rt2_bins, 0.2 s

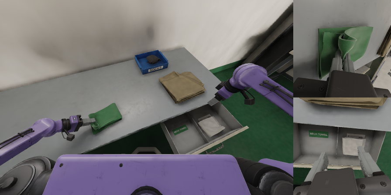R 415 -393 976, 9 0 -100, 61 -79 6, 70. L 329 345 846, 39 -61 -69, 38 -58 72, 8. Base. Head 0 57. Camera 120 0 1454, 54 0 -84, 0 -100 0

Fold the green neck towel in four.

0 128 128 128 128 128 128 66 126 129 125 125 126 128 241 128 128 128 128 128
